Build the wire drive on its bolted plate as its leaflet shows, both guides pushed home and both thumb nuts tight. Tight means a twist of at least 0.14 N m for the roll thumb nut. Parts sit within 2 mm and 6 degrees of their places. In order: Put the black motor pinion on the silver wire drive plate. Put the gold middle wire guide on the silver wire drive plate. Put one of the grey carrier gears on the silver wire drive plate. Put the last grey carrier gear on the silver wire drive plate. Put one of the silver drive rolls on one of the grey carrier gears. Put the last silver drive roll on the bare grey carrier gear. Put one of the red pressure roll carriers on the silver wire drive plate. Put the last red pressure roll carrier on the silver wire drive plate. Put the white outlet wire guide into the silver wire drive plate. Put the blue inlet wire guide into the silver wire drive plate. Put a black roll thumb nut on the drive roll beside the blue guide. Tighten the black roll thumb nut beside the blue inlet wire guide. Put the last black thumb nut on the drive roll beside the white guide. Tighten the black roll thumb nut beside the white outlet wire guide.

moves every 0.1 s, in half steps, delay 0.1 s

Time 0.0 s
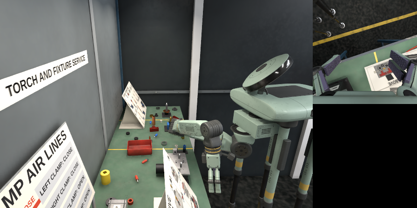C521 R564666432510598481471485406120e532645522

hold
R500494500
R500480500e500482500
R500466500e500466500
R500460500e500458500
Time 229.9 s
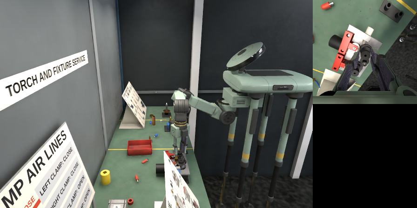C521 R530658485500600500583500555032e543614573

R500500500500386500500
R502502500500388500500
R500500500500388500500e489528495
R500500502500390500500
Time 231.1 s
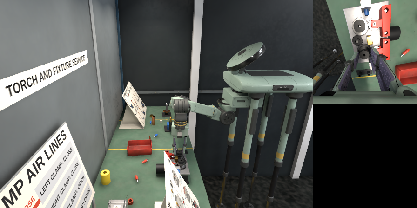C521 R530658486500600500400500505032e539625571

R498500498500388500500e502492504
R500498500500388500500
R500500500500390500500
R500502498500390500500e502496500
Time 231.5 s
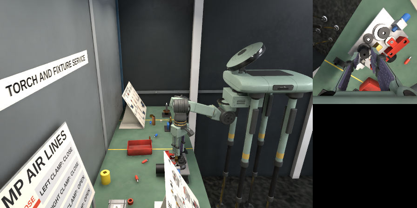C521 R530658486500600500430500429032e539625571

R500500498500388500500e504488502
R500498500500388500500
R500500500500388500500
R500502498500388500500e502496500
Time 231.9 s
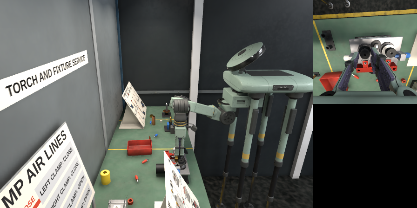C521 R530658486500600500506500400032e539625571

R502500498500390500500
R502498500500388502500
R500500500500388500500
R500500500500398500488
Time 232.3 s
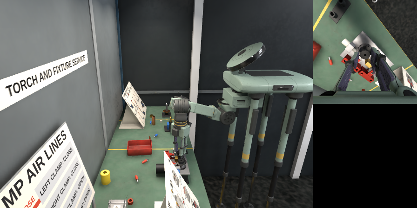C521 R530658485500600500578500438032e539626570

R500500500500440500500
R502500500500486500500
R498500500500544500500
R498500500500590500500
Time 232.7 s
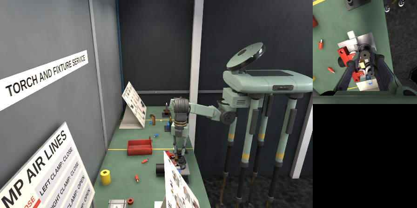C521 R530658485500600500594500465026e538628570

R498500500500610500500
R498500500500610500492
R498500502500610500500
R498500502500612500500
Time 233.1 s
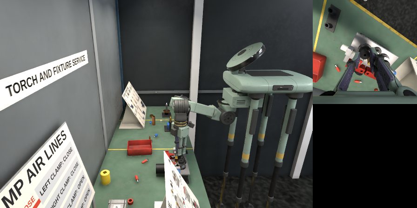C521 R530658485500600500541500409025e539625571

R498500500500614500500
R498500500500610500500
R498500500500612500500e509472507
R498500500500612500500
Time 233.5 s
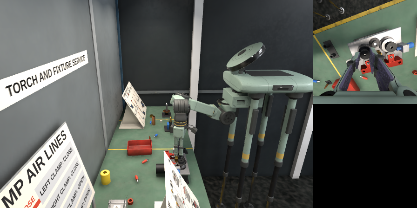C521 R530658486500600500459500409025e540621572

R498500500500610502500
R498500500500612502500
R498500500500612500500e504494502
R498500500500612500500
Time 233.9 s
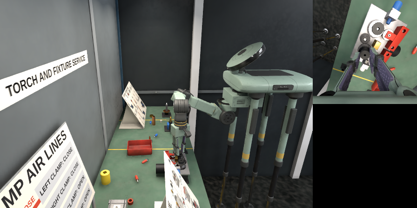C521 R530658486500600500405500469025e542615573

R498500500500610502500e502494502
R498500500500610502500e496506500
R498500500500612500500
R498500500500612500500e498506498
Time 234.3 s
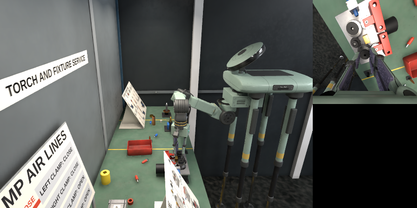C521 R531658486500600500413500549025e542616574

R498500500500614502500
R498500500500612502500e504492500
R498500500500610502500e498504498
R496500500500610500500
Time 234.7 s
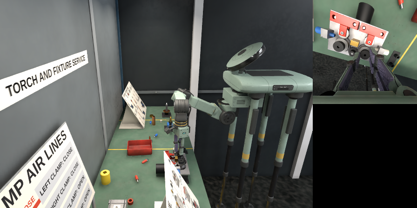C521 R531658486500600500478500598025e543615574

R496500500500610500500e498506496
R498500500500610500500
R498500500500610500504
R498500500502612500500e502500496
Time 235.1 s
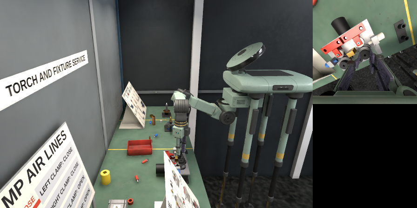C521 R531658485500600499557501582025e543615573

R498498500502612500500
R498498500500602500500e504492500
R498498500500564500500
hold
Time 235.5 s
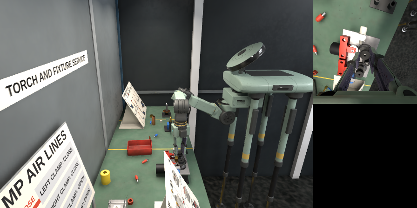C521 R531658485500600500598500519025e543614573

hold
hold
R498498500500498500515
R498498500500488500507
R498498500500450502500
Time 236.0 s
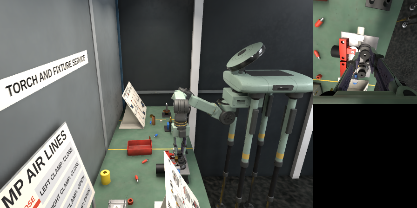C521 R531658485500600500599500515025e544614573

R502500500500412500500
R502502500500392500500
R500502500500388500500
R502500502500390500500
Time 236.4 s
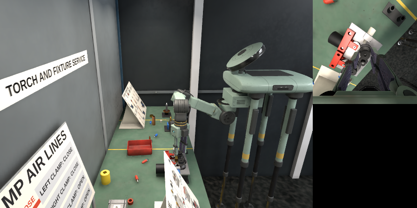C521 R530658485500600500576500564032e542617573

R502500500500392500500
R500500500500390500500
R500500500500388500500
R500500502500390500500
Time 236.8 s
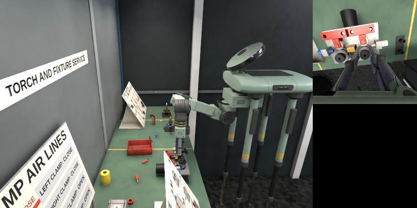C521 R531658486500600500515500599032e540621572

R500500502500390502500e491524495
R498502500500392502500
R498502500500392500500e498506498
R500500500502392500500e504490502
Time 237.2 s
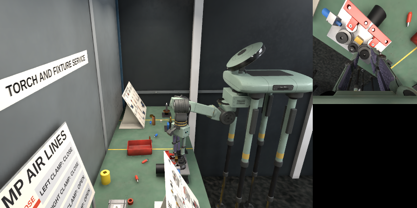C521 R530658486499600500429500570032e539626571

R500498500500390500500
R500500500500390500500
R498500500500388500500e500496502
R498500500500390500500
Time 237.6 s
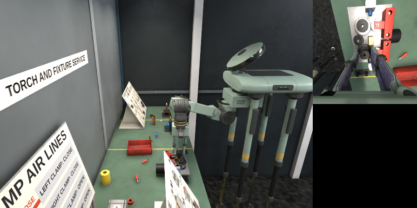C521 R530658486500600500400500496032e539626571

R500498500500390500500
R500502498500392500500e500506496
R500500498500388500500e504488502
R500498500500390500500
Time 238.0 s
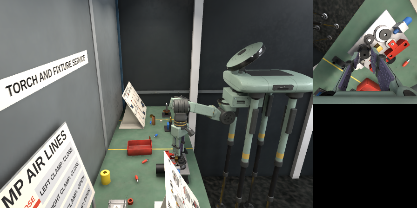C521 R530658486500600500435500424032e539626571

R500500500500392500500
R500502498500390500500e500502498
R500500498500390502500e504488502
R500498500500388502500
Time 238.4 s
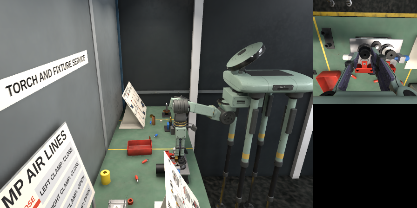C521 R530658485500600500511500401032e539626571

R500500500500400500482
R500502500500440500500
R500500500500488500500
R500498500500542500500
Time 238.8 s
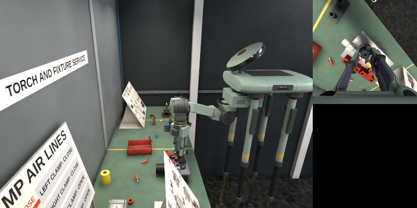C521 R530658485500600500572500430028e538627571

R498498502500586500500
R498498502500604500500
R498498500500606500500
R500498500500606500500
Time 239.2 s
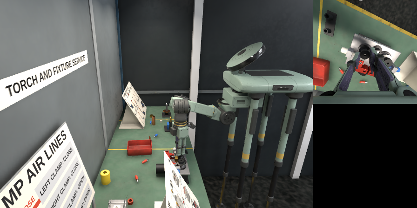C521 R530658485500600500528500404025e539624571

R500498500500606500500
R498498500500606500500
R498498500500608500500
R498498500500608500500
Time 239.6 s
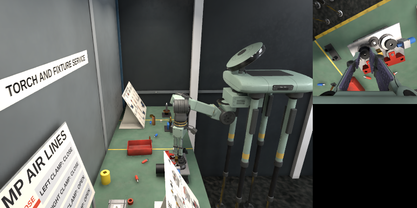C521 R530658486500600500451500413025e540620572

R498498500500608502500
R498498500500608502500
R498498498500606500500e504492502
R498498498498608500500
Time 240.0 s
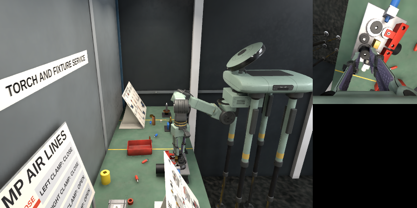C521 R531658486500600500403500474025e542616573

R496498500500610502500e502494502
R498498502500610502500e498504500
R498500502500610502500
R498500502500608500500e500500500
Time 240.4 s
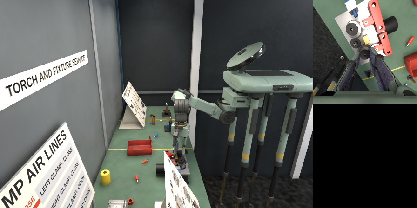C521 R531658485500600500414500551025e542616573

R498500502500610500500e498504498
R498500500502608500500
R498500502502608500500e500500498
R500500502500608502500e498502498
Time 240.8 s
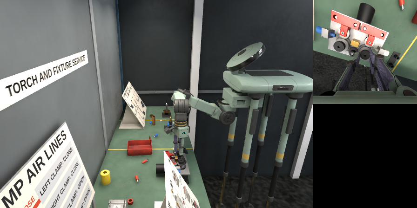C521 R531658485500600500476501597025e543615573

R498500500500610500500
R498500500500608500500e500502498
R500500500502608500500
R500500498500610500500
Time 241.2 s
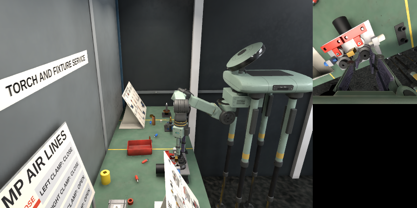C521 R530658486500600500553501585026e543615574

R498500500498602500500
R498500500498584500500
R498500498500560500500
R498500498500532500500
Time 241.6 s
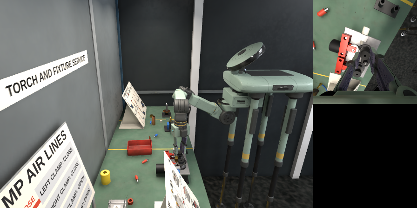C521 R531658486500600500596500529025e545611574

R498500500500512500500
hold
hold
R500500500500500500514
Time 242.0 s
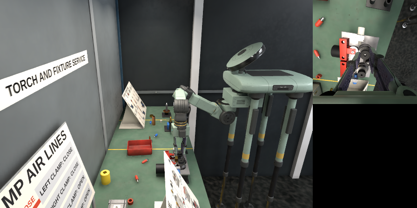C521 R530658485500600500599500515024e545610574

R500500500500502500509
hold
hold
hold
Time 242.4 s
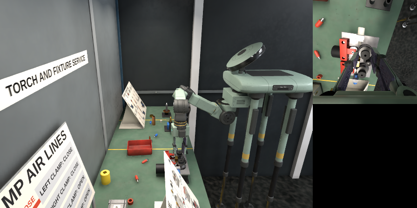C521 R530658485500600500599500514034e545610574

hold
R500482500498496502540
R500462500496492504540e502494502
R506446501493486507540e497502510
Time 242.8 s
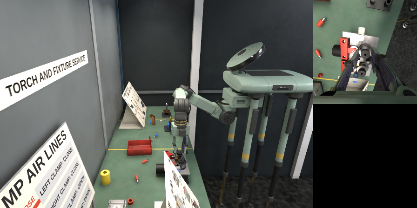C521 R530655485499600499599501516035e546610574

R513444505489478509540e495504523
R525442511485474512535e492506533
R536444516486472516500e493502539
R541448519486472516500
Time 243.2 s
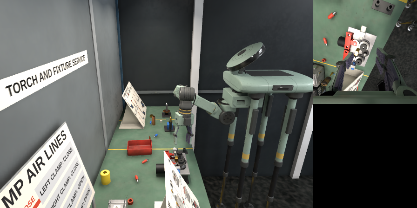C521 R535643487492599489594511532066e545610578

R545452519488472516500
R549452520488472518500e498502530
R546454519490474517500e493514523
R543460519490476515500e497504523
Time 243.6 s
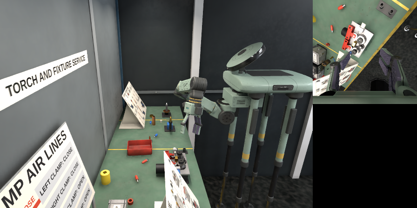C521 R545632491482596477583527549080e545609587

R536468516491480513500
R529476511495484511500
R519486508499490506500
R508494503498494502500
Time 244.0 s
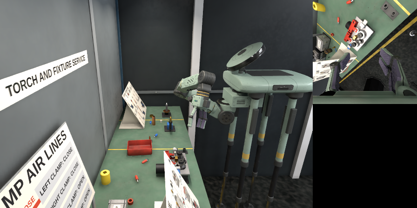C521 R551626494477592469573537557080e545609592

hold
R500500500500500500500
hold
hold
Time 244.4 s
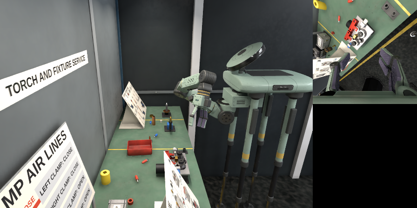C521 R552625494476592468571539559080e545608593

hold
hold
hold
hold
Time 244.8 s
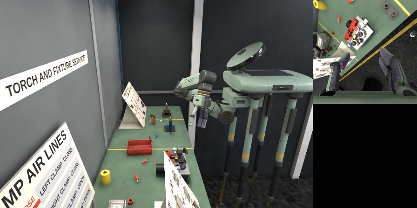C521 R552625494476592468571539559080e545608593

hold
hold
hold
